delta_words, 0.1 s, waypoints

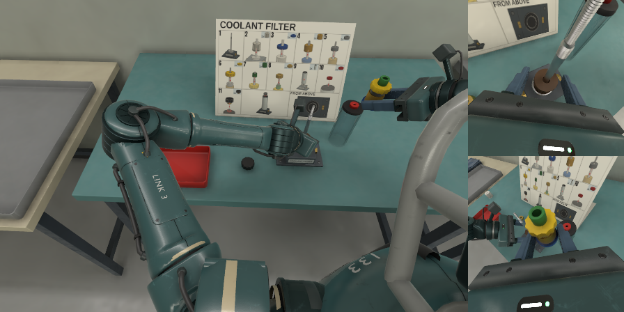R 328 400 466, -56 56 61, 74 -1 68, 43. L 201 557 483, 50 64 58, 76 0 -65, 64. Base. Camera 1483, 0 80 60, 100 0 0

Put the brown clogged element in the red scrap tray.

R right 0 cw 1 close 9 L near 1 tipaway 0 close 32 B500500500
